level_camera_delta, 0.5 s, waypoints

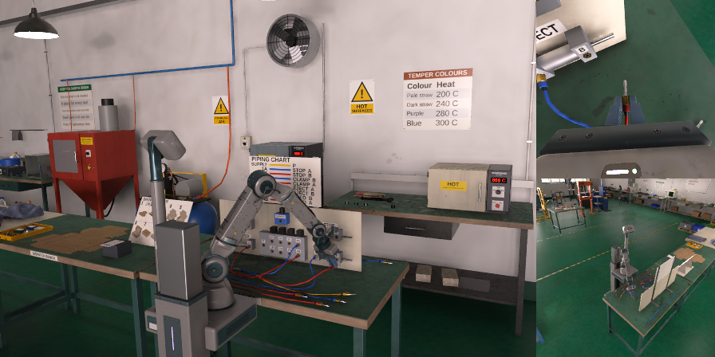R 280 720 1966, 38 87 32, 65 0 -76, 13. Base. Camera 1625, 0 16 99, 100 3 0

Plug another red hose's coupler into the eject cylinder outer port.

R492507548500461500487 B500500500
